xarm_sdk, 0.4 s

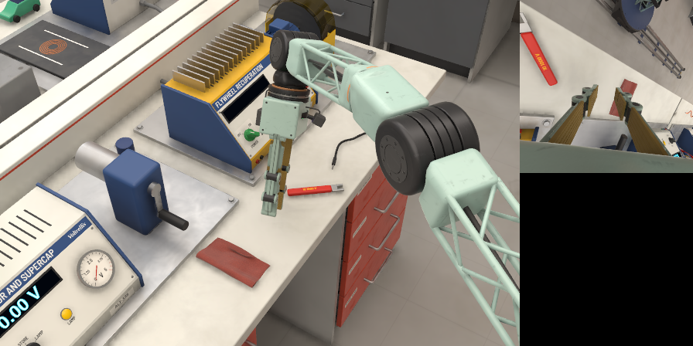R 905 -433 81, -13 47 -87, -25 84 49, 44. Camera 354 375 1130, 42 -58 -70, -83 -56 -3
arm.set_servo_cartesian([904.5, -432.8, 80.8, 150.8, 0.4, -163.6])
arm.set_gripper_position(213)

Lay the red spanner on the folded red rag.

arm.set_servo_cartesian([893.1, -496.7, 84.3, 165.8, 0.0, -151.5])
arm.set_gripper_position(239)
